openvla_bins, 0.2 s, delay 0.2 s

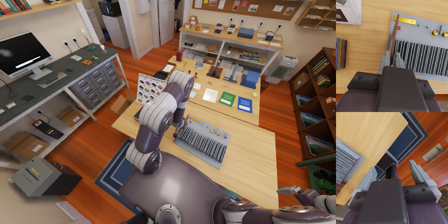R 522 389 468, 1 59 81, 39 74 -54, 94. L 109 94 865, 28 18 95, 84 43 -33, 17. Base. Head 33 54. Camera 914, 0 -59 -81

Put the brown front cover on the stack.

128 129 127 128 128 128 255 128 129 128 129 128 128 0 128 128 128 128 128
